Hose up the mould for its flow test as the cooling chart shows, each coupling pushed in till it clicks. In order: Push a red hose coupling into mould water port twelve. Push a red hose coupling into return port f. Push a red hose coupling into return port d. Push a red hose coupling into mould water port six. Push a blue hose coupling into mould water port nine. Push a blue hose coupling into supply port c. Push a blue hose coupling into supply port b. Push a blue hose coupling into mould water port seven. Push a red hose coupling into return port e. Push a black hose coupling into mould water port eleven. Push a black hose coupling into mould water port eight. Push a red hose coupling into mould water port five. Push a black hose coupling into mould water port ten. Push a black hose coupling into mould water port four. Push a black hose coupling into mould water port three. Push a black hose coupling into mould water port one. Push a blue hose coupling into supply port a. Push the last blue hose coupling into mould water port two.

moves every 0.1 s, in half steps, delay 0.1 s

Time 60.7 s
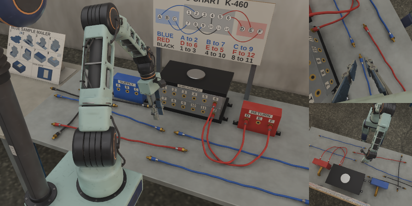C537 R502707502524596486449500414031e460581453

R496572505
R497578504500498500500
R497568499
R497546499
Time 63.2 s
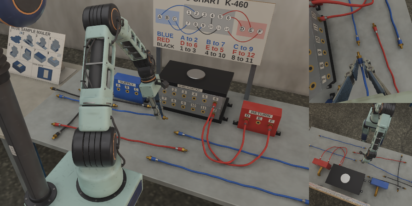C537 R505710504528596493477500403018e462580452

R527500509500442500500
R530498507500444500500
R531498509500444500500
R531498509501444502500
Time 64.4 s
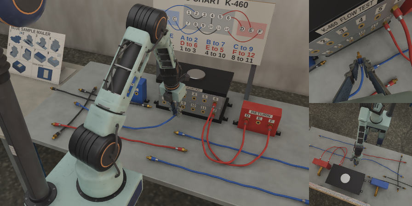C537 R524712510514596524586500450018e497578438

R514534522500470500500
R513526534500484500500
R513510538500494500500
R508500525
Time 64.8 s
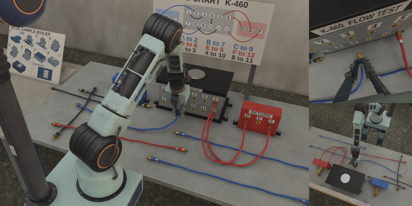C537 R527717516510596525593500463018e505586441

hold
hold
hold
R505498509498498501500
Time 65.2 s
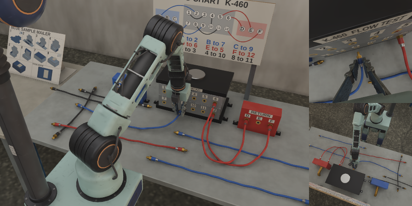C537 R528717517511596526593500463018e505586441

R509496518496496502500
R509498522
R507500519
R502500513
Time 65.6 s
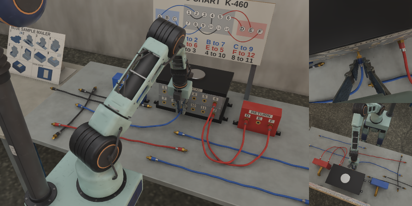C537 R529717521509597524593500464018e507589443

hold
hold
R505498513
R508496525
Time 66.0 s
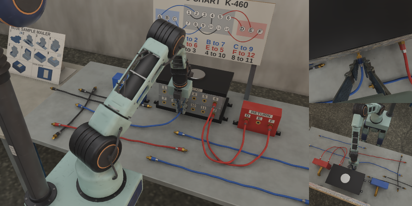C537 R530717522509597524593500464018e507590443

R510496533
R510496533
R512496532
R508496525
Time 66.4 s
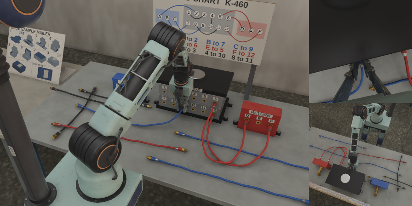C537 R531717525509597521593500464018e508593445

R506496515
R502496508
R500496500
R497498495
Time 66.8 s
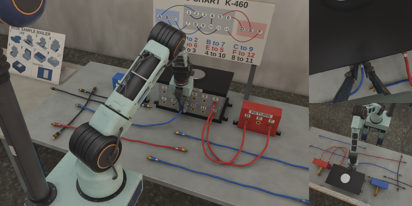C537 R531717525509597523593500464018e507592445

R497496495
hold
hold
R497496495500500500515
R497496495500500500513
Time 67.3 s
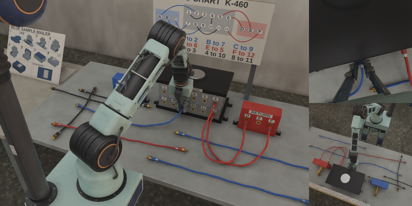C537 R531717525510597524593500464018e507591444

hold
hold
hold
R500502500
